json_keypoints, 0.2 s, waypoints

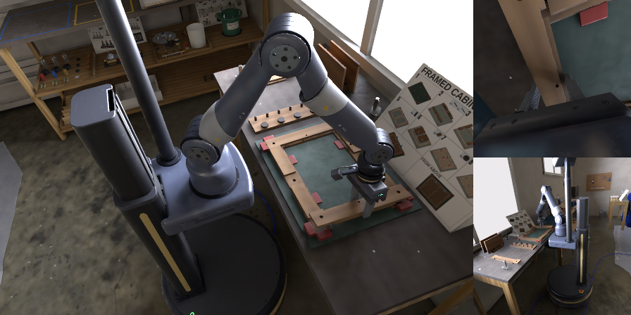R 429 -252 52, -4 -10 -99, 1 99 -10, 50. Base. Camera 5 -637 846, 14 66 -74, 94 -32 -10
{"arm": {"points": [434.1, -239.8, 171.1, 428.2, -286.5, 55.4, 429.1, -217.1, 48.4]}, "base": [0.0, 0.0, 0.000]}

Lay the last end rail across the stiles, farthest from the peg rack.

{"arm": {"points": [433.2, -239.8, 170.1, 427.5, -281.6, 53.9, 428.3, -222.1, 47.8]}, "base": [-0.2, -0.1, 0.000]}
